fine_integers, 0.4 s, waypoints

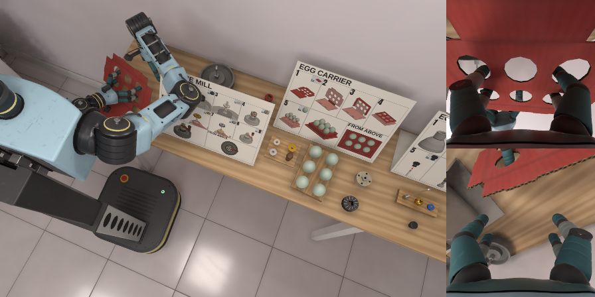R 492 -86 150, -2 -5 -100, 60 80 -5, 100, tips 18 -58 131, 19 58 131, -19 58 131, -19 -58 131. L 416 13 83, 86 -38 -33, 40 92 -1, 97, tips 19 56 131, 19 -57 131, -19 -56 131, -19 56 131. Base. Camera -103 -567 1235, 31 10 -95, 32 -95 0
49191,-8568,14957,9966,29770,-855,10004,1840,-5850,13143,1857,5774,13116,-1857,5797,13089,-1857,-5767,13086,41577,1264,8318,3856,18777,-2850,9661,1861,5626,13134,1857,-5654,13143,-1857,-5626,13137,-1857,5632,13148,0,0,0

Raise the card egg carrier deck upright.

49370,-8596,14996,9938,29732,-817,9960,1840,-5765,13118,1857,5738,13124,-1857,5814,13122,-1857,-5774,13079,41635,1273,7099,3900,21037,-2130,9702,1861,5614,13109,1857,-5689,13135,-1857,-5663,13129,-1857,5670,13139,7,1,6
